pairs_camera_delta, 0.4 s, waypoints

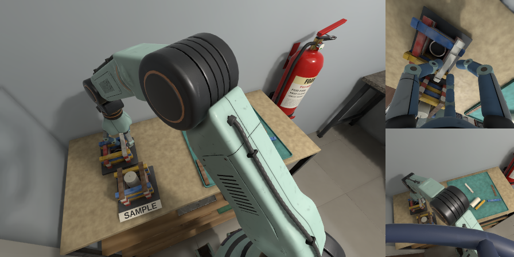R -267 47 668, -8 63 77, 93 -24 29, 30, tips 0 -24 147, 19 12 146, -19 12 147. Base. Head -22 51. Camera 1533, 0 -63 -77

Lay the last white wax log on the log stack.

position x=+128 y=-55 z=+17 rotation rx=+0.5 ry=-2.0 rz=-4.8 grip=+1 thumb thumb_x=+0 thumb_y=+1 thumb_z=-1 index index_x=+1 index_y=+0 index_z=+0 middle middle_x=+0 middle_y=+1 middle_z=+0 | base forward=+0 left=+0 turn_left=+0.0 | head pan=+0.1 tilt=-0.1
